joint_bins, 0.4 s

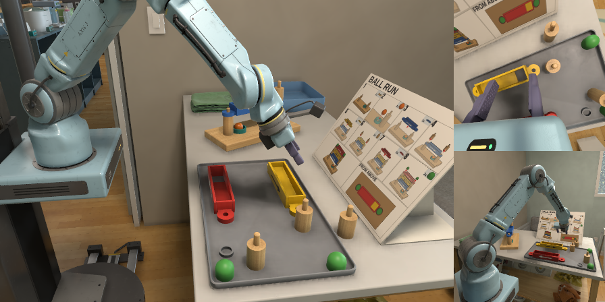R joints 28 39 0 96 38 17 119, 646 -272 153, 56 -10 -82, -18 -98 0, 54. Torso joints 516. Base. Camera 404 -910 496, 12 89 -44, 99 -13 0

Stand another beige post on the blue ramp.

149 147 132 117 140 119 120 192 128 128 128 128
